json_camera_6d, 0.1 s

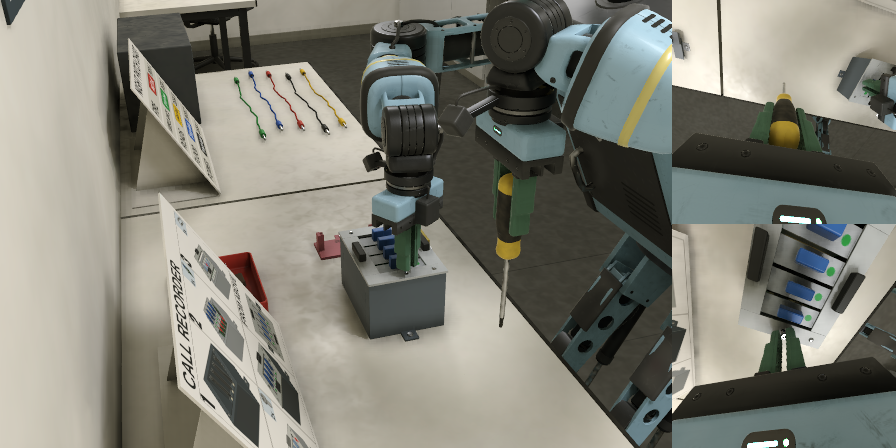R 108 54 1094, 3 88 47, 67 -37 64, 8. L 197 -8 817, 4 88 48, -26 -45 85, 29. Base. Camera 702, -4 -88 -48
{"right": {"position": [0.108, 0.054, 1.094], "rotation": [-0.738, -0.298, 0.606, 0.674, -0.371, 0.639], "gripper": 0.008}, "left": {"position": [0.197, -0.008, 0.817], "rotation": [-0.964, 0.161, -0.210, -0.261, -0.454, 0.852], "gripper": 0.029}, "base": [0.000, 0.000, 0.000]}

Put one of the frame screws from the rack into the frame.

{"right": {"position": [0.108, 0.056, 1.094], "rotation": [-0.738, -0.299, 0.605, 0.674, -0.371, 0.639], "gripper": 0.005}, "left": {"position": [0.197, -0.009, 0.817], "rotation": [-0.964, 0.160, -0.210, -0.261, -0.454, 0.852], "gripper": 0.000}, "base": [0.000, 0.000, 0.000]}
